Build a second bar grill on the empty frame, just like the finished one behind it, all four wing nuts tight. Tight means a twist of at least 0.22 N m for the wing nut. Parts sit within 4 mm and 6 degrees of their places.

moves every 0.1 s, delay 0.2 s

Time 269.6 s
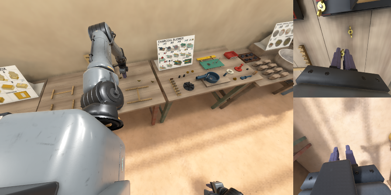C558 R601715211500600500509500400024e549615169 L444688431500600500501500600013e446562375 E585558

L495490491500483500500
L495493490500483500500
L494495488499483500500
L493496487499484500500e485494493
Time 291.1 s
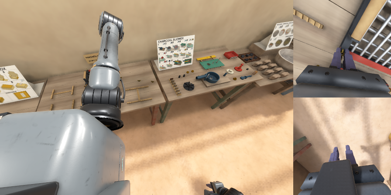C558 R597710211500600500509500400024e544610169 L422683398501600500413501450013e457550377 E585558

hold
hold
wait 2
L500501500
hold
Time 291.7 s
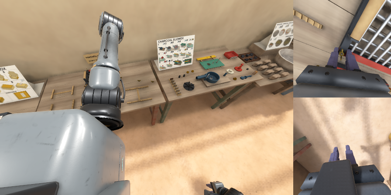C558 R597710211500600500509500400024e544610169 L422683398501600500413501451026e457550377 E585558

hold
L500499500500499500500
L500499500500492500500
L500498500500483500500
L500498500500467500500e494494499
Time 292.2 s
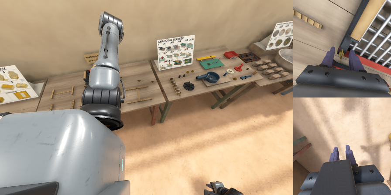C558 R597710211500600500509500400024e544610169 L422683398501600500413501450044e457550377 E585558

L500499501500453500500e492494498
L500500501500448500500e493496498
L500500499499447500500e493497498
L500500500499446500500
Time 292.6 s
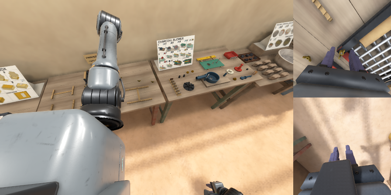C558 R601715211500600500509500400024e549615169 L425688398501600500446501416044e458554376 E585558

L500501501500446500500
L500500501500447500500
L500499500500446500500
L500499500500446501500
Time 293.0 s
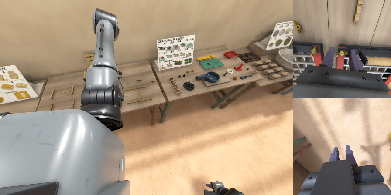C558 R597709211500600500509500400024e544610168 L421683399501600500524500403044e451547375 E585558

L500500500500446500500
L500500499500447500500
L500500500500447500500
L500500500500446500500e486496497
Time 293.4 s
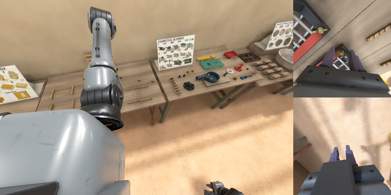C558 R597709211500600500509500400024e544610169 L421682399500600500587500451044e448545375 E585558

L500501500500446500500e485497496
L500501500499447500500e487498496
L500500500499447500500
L500499501500446500500
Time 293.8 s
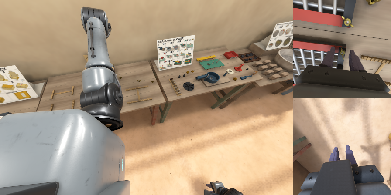C558 R601714211500600500509500400024e549615169 L425688398500600500598499521044e446549373 E585558

L500500500500446500500
L499500500500446500500
L500500500500446500500
L500500500500447500500
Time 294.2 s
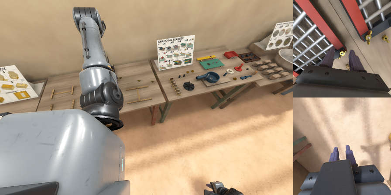C558 R597709211500600500509500400024e544610169 L421683398501600500543500590044e436543371 E585558

L501500500500447500500
L501500500499447500500
L500500499499446500500e478503491
L499500500500446500500
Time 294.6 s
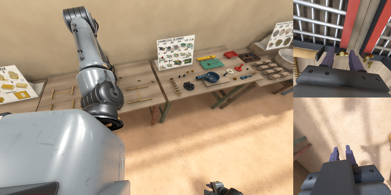C558 R597710211500600500509500400024e544610169 L421683398500600501463500593044e429543368 E585558

L499500500500447500500
L500500500500447500500
L501500500500446500500
L500500501500446500500
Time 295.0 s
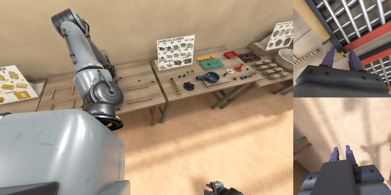C558 R601714211500600500509500400024e549615169 L425688398500600500407500536044e423549364 E585558

L500500501500450500500e473515485
L500500500499469500500e479513488
hold
hold
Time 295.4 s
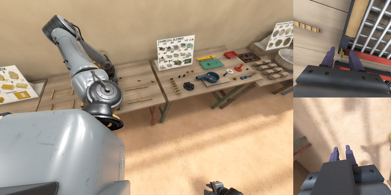C558 R601714211500600500509500400024e549615169 L425688398500600501409500458044e413554358 E585558

L501500500500500500460
L500500500500500500460
L500500500500501500460
L500500500500501500460
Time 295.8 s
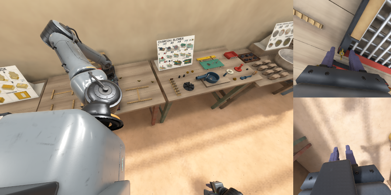C558 R601715211500600500509500400024e549615169 L425688398500600500414500450044e411556357 E585558

hold
hold
hold
hold
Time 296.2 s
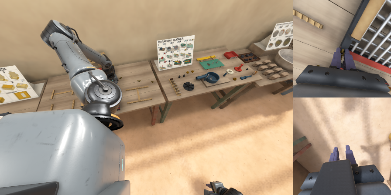C558 R601715211500600500509500400024e549615169 L425688398500600500413500450013e411556357 E585558

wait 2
L499500500500521500500
L499500500501543500500
L499500500501551500500
L499500500500552500500
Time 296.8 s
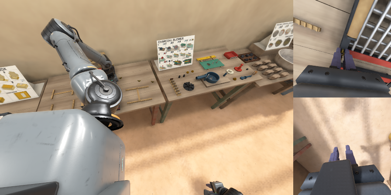C558 R601715211500600500509500400024e549615169 L425688398500600500404500470013e413555358 E585558

L499500500500552500500
L499499499500552500500
L499499499500552501500
L499499499500551501500
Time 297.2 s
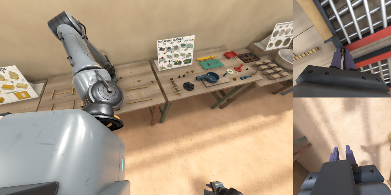C558 R601715211500600500509500400024e549615169 L425688398501600500412501547013e420551363 E585558

L499499499500551500500
L500499499500551500500
L500499499500552501500
L499499499500552501500
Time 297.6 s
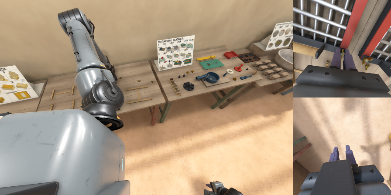C558 R601715211500600500509500400024e549615169 L425688398501600500471500596013e429549367 E585558

L499499499500551500500
L499499499500551500500
L499499499500552500500
L499499499500552500500
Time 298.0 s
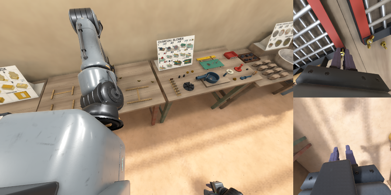C558 R601715211500600500509500400024e549615169 L424688398501600500547500588013e437548370 E585558

L499499499500551500500
L499499499500551501500
L499499498500552501500
L499498498500552500500
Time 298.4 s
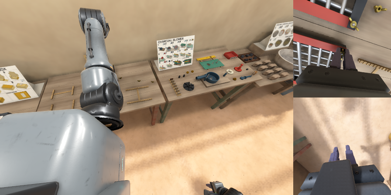C558 R601715211500600500509500400024e549615169 L425688398501600500592499539013e444549372 E585558

L499498498500551500500e508501501
L499498498500551500500e507500501
L499498498500552500500e508501502
L499498498500552501500
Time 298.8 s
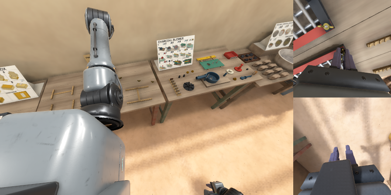C558 R601714211500600500509500400024e549615169 L425688398501600500593500462013e449550374 E585558

L499498498500551501500
L499498498499551501500
L499498498499552501500
L499498499500552500500
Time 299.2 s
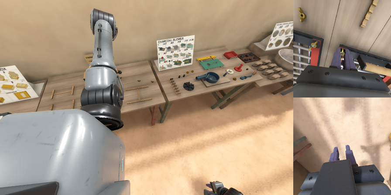C558 R601715211500600500509500400024e549615169 L425688398501600501530501405013e453552375 E585558

L499498499500551500500
L498498499500551501500
L498499499500552501500
L498499499500548501500
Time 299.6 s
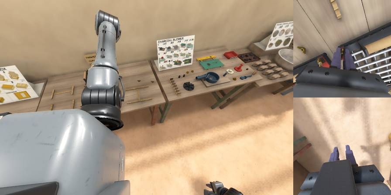C558 R601715211500600500509500400024e549615169 L425688398501600500453501412013e457553376 E585558

L498499499500530501500
hold
hold
hold
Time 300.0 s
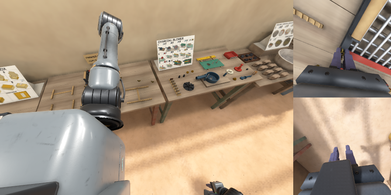C558 R601715211500600500509500400024e549615169 L425688398501600500413501450013e459555376 E585558

L499500500500500500500
hold
hold
hold
L499500500500499500531
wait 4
L500500500500500500500
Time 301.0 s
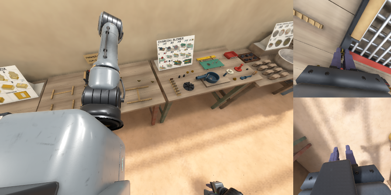C558 R601715211500600500509500400024e549615169 L425688398501600500413501451013e459555376 E585558

hold
hold
L501500500500497500500
L501499500500489500500
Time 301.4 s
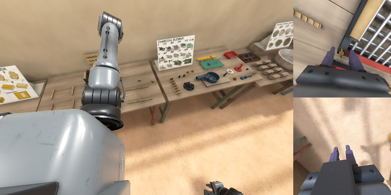C558 R601715211500600500509500400024e549615169 L425688398500600500413501451044e459555376 E585558

L501499499500478500500
L500499500500463500500
L500500500499451500500
L500500500499447500500
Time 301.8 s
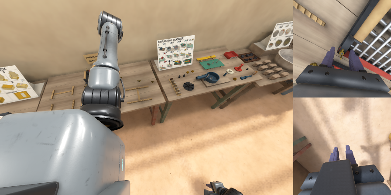C558 R601715211500600500509500400024e549615169 L425688398500600500423501436044e459554376 E585558

L500500500500446500500
L499500500500446500500
L500500500500446500500
L500500501500446500500e490495498
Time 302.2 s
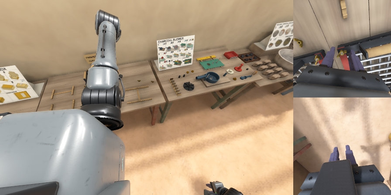C558 R601715211500600500509500400024e549615169 L425688398500600500490500400044e457553376 E585558

L500500500500447500500e489495497
L500500500500447500500
L500500500500446500500
L500499501500446500500
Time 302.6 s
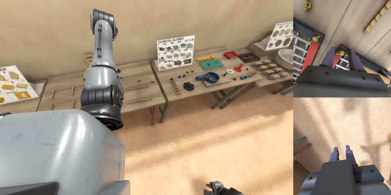C558 R601715211500600500509500400024e549615169 L425688398501600500558500419044e453552375 E585558

L500500500499447500500
L499500500499446500500
L499500500500446500500
L500500500500447500500e485496496
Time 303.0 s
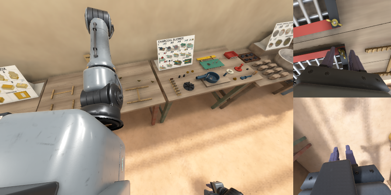C558 R601714211500600500509500400024e549615169 L425688398501600500600499497044e449550374 E585558

L500500500500447500500e484496495
L500500500500447500500e485497495
L500500500499446500500
L500500500499446500500
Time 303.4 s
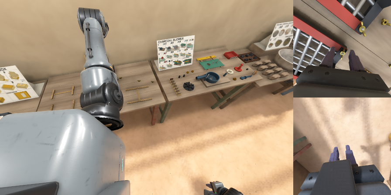C558 R601715211500600500509500400024e549615169 L424688398501600500578499563044e443549372 E585558

L500500500500446501500
L500500499500447500500
L500500500500447500500
L499500500499446500500
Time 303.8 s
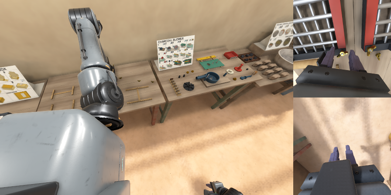C558 R601715211500600500509500400024e549615169 L424688398500600500496500600044e436548370 E585558

L500499500500446500500
L500499500500447500500
L500500500499447500500
L500500500500446500500
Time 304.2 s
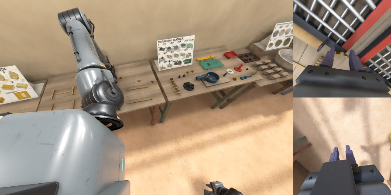C558 R601715211500600500509500400024e549615169 L425688398500600500424500565044e428548366 E585558

L500500500500446500500
L500500501500447500500e472514484
L500500501500455500500e467519481
L500500499500476500500e479513488
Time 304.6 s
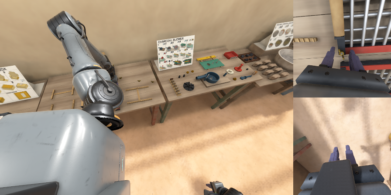C558 R601715211500600500509500400024e549615169 L425688398500600500401500489044e419551362 E585558

hold
L501501501500500500500
L500500500500500500460
L499500500500500500460
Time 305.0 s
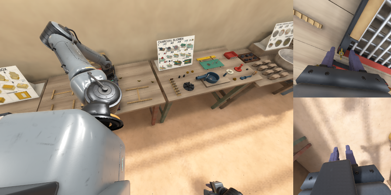C558 R601715211500600500509500400024e549615170 L425689398500600500413500450044e410557357 E585558

L499500500500500500460
hold
hold
L500499500500500500465
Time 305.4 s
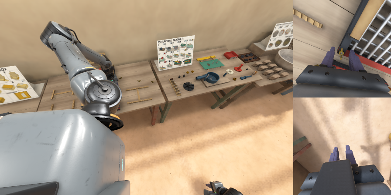C558 R601715211500600500509500400024e549615170 L425689398500600500414500450044e410557357 E585558

hold
hold
hold
hold
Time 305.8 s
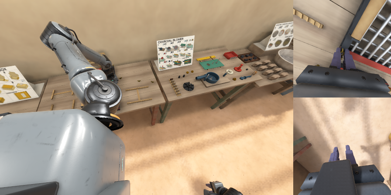C558 R601715211500600500509500400024e549615170 L425689398500600500414501450013e410557357 E585558

L499500499500522500500
L499500499500544500500
L499500499500551500500
L499500499500552501500
L499500499500553501500
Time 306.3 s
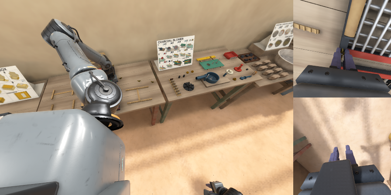C558 R601715211500600500509500400024e549615170 L425689398501600500402501480013e413555359 E585558

L499500499500552501500
L499500499500552501500
L499500499500552501500
L499499499500552501500
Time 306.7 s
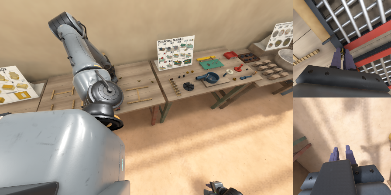C558 R601715211500600500509500400024e549615170 L425689398501600500416500555013e422551363 E585558

L499499499500552501500
L499499499500553501500
L499499499500553500500
L499499499500552500500
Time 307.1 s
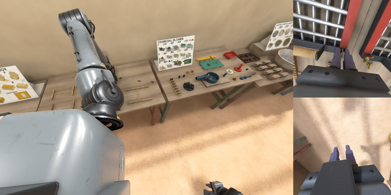C558 R601715211500600500509500400024e549615170 L425689398501600500479500598013e430549367 E585558

L499499499500552501500
L499499499500552501500
L499499499500552500500
L499499499500552500500
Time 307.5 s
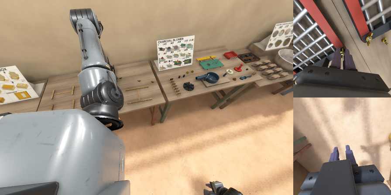C558 R601715211500600500509500400024e549615170 L425689398501600500555499584013e439549371 E585558

L499499499500552500500
L499499499500552501500
L499499499500552501500e509501502
L499499499500552500500
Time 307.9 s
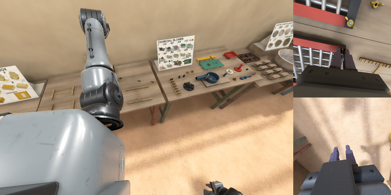C558 R601715211500600500509500400024e549615170 L425689398501600500595499530013e445550373 E585558

L499499498500552500500
L499499499500552500500
L500499499500552501500
L500499499500552501500
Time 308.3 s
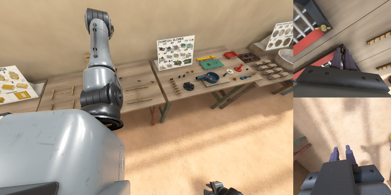C558 R601715211500600500509500400024e549615169 L425689398501600500589500454013e450551374 E585558

L500499499499552500500
L499499499499552500500
L499499499500552500500
L499499499500551500500
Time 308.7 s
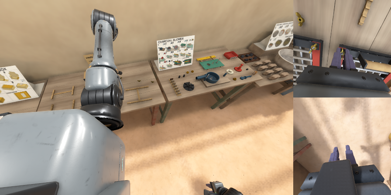C558 R601715211500600500509500400024e549615169 L425689398500600501530501405013e454552375 E585558

L500499499500551500500
L500499499500552501500
L499499499500548501500
L499499499500530500500
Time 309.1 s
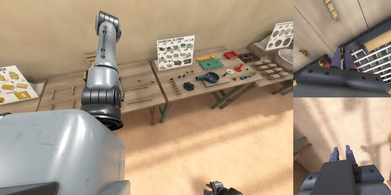C558 R601715211500600500509500400024e549615169 L425689398501600500445501416013e457554376 E585558

hold
hold
hold
L500499499499500500531
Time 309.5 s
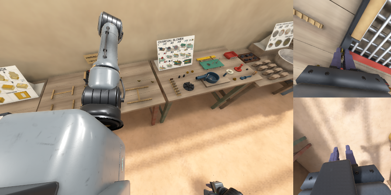C558 R601715211500600500509500400024e549615169 L425689398500600501413501450013e459555376 E585558

hold
hold
hold
hold
L500500500
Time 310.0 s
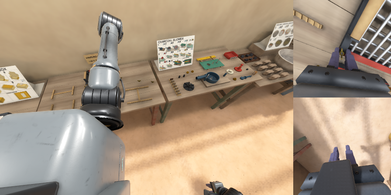C558 R601715211500600500509500400024e549615169 L425688398500600500413500450029e459555376 E585558

L500500500500495500500e496498499
L500500500500488500500
L500500501500475500500
L500500501500460500500
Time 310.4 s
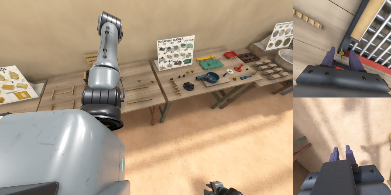C558 R601715211500600500509500400024e549615169 L425688398500600500415500448044e459554376 E585558

L500500500500450500500
L500500499500447500500
L500500500500446500500
L500500500500446500500
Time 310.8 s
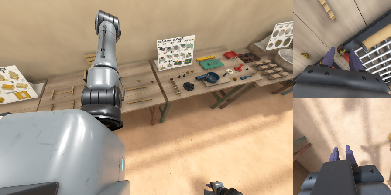C558 R601715211500600500509500400024e549615169 L425688398500600500446500416044e457553376 E585558

L500500500500446500500e489496497
L500500499500446500500
L500500500500447500500
L500500501500447500500
